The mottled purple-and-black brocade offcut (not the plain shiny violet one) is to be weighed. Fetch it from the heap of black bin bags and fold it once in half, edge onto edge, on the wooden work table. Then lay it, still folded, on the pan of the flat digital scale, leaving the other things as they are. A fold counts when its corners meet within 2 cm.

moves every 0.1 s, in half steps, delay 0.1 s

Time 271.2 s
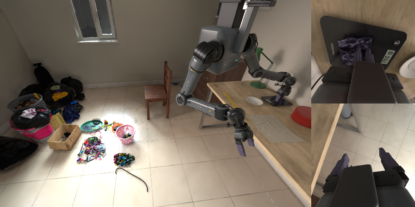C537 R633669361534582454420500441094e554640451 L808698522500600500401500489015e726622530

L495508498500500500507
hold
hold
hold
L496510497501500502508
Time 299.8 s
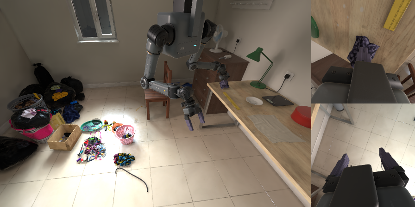C537 R566652391534582454419500441094e487623481 L705684589553585506416553490001e589620571

L531488506505500468500
L523490504503500476500
L512496500501500486500
L504500500
L502500499
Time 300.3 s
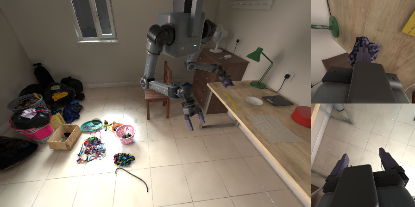C537 R566652391534582454419500441094e487623481 L710682590570571508430570492001e586620570

hold
hold
hold
L503504501502500492500
L504510500502500483500
L503516501502498478500
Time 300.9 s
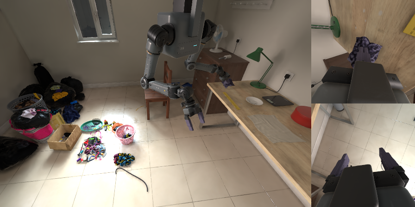C537 R566652391534582454420500441094e487623481 L711682590573568508433574493001e586620569

L501518502503500476500
L495522498502500483500
L487522498502500492500
L483518498502500499500
L478516498499500503500
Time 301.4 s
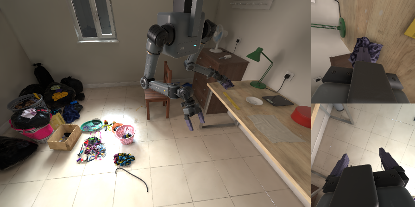C537 R566652391534582454419500441094e487623481 L710688590582556509444583494001e583620567

L476514497498500505500
L473510497499500507500
L473508497500500509500e483496491
L473510497499500510500
L476510497499500510500
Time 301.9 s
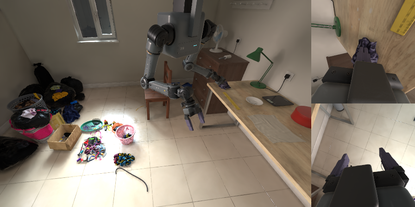C537 R566652391534582454419500441094e487623481 L703691589578562509439579493001e579619565

L481508499498500508500
L490504499498500505500
L497502499
hold
hold
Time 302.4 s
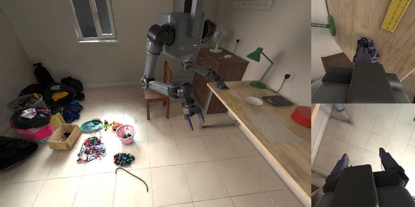C537 R566652391534582454420500441094e487623481 L699692588575566509434575493001e578619566

hold
L508486502501500490500
L517472502502500483500
L527464503503500476500
L536460503504500470500
L544466505503500469500
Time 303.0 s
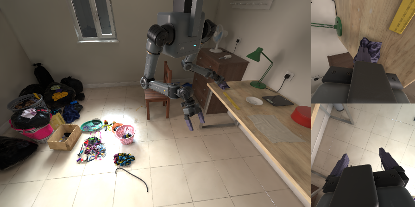C537 R566652391534582454419500441094e487623481 L704686589584554509446584494001e578619565

L547476506504500470500
L542482506503500476500
L531486503502500483500
L517492502501500490500
hold
